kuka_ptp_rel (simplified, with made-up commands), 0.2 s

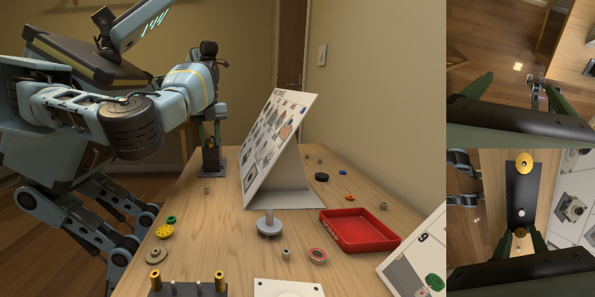R joints 111 29 -67 107 -96 109 -31, 485 -114 113, 1 0 -100, 96 27 1, 36. L joints 136 66 -73 109 105 -114 47, 448 363 247, 0 0 -100, 0 -100 0, 110. Torso joints 305. Base. Camera 570 -757 297, -6 95 -30, 100 5 -5

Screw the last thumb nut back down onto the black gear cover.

R: PTP_REL {A1 0.32, A2 0.01, A3 -0.41, A4 -0.10, A5 0.25, A6 -0.26, A7 -11.47}
L: PTP_REL {A1 -0.02, A2 0.03, A3 0.00, A4 -0.02, A5 -0.02, A6 0.01, A7 -0.06}
